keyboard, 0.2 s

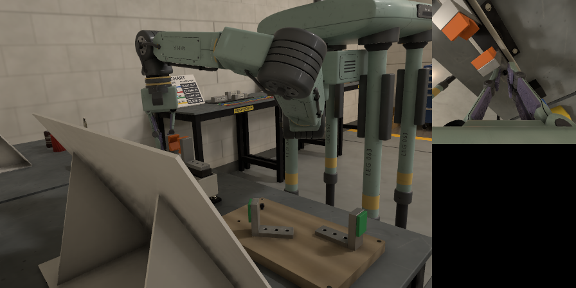R -144 185 768, 0 100 0, -100 0 -10, 14. Base. Camera 315, -2 24 97, 100 7 0

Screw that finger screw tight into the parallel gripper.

-
